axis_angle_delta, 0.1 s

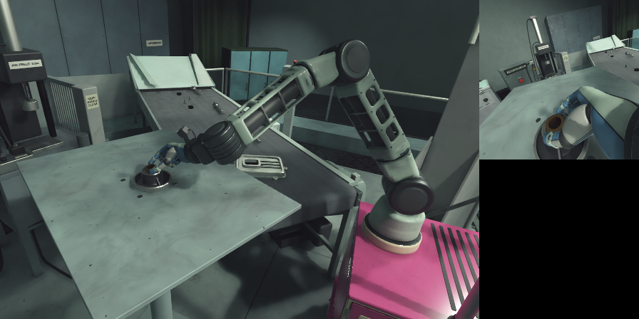R 928 364 931, 60 56 -57, 68 -73 -1, 23, tips 13 14 105, 13 62 105, 6 37 55, -9 35 48, -18 34 44. Camera 461 895 1304, 34 -83 -45, -91 -41 6

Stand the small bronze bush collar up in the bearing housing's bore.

position: 0.0 0.0 0.0; gripper: 2.8; thumb: 0.0 -0.2 0.0; index: 0.0 0.4 0.0; middle: 0.0 0.0 0.4; ring: 0.0 -0.1 0.3; little: 0.0 -0.1 0.3
